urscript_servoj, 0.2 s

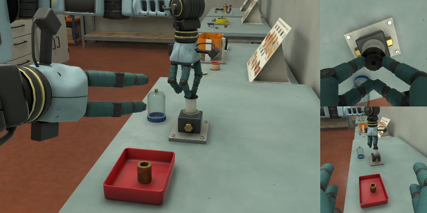R joints 57 35 -28 62 121 -92 18, 573 -168 264, -2 97 -24, 100 2 -1, 112, tips 19 -66 131, 19 66 131, -19 66 131, -19 -66 131. L joints 83 46 -81 78 -95 93 -67, 557 280 122, 0 0 -100, -15 -99 0, 18, tips 19 17 130, 19 -18 130, -19 -5 126, -19 5 126. Torso joints 723. Base. Camera 834 -560 410, -36 86 -35, 92 38 0
servoj([0.9899, 0.6114, -0.4914, 1.0738, 2.1116, -1.6010, 0.3135]) # right
rq_move(0) # right
set_thumb([0.019, -0.066, 0.131]) # right
set_index([0.019, 0.066, 0.131]) # right
set_middle([-0.019, 0.066, 0.131]) # right
set_ring([-0.019, -0.066, 0.131]) # right
servoj([1.4551, 0.8049, -1.4176, 1.3618, -1.6644, 1.6196, -1.1708]) # left
rq_move(213) # left
set_thumb([0.019, 0.017, 0.130]) # left
set_index([0.019, -0.018, 0.130]) # left
set_middle([-0.019, -0.005, 0.126]) # left
set_ring([-0.019, 0.005, 0.126]) # left
set_torso([0.723])
set_base([0.000, 0.000, 0.0000])

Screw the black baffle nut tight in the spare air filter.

servoj([0.9887, 0.6115, -0.4915, 1.0740, 2.1114, -1.6006, 0.3124]) # right
servoj([1.4622, 0.8090, -1.4289, 1.3523, -1.6578, 1.6148, -1.3836]) # left
rq_move(246) # left
set_thumb([0.019, -0.010, 0.117]) # left
set_index([0.020, 0.022, 0.105]) # left
set_middle([-0.019, 0.019, 0.109]) # left
set_ring([-0.019, -0.019, 0.109]) # left
set_base([0.000, 0.000, -0.0001])
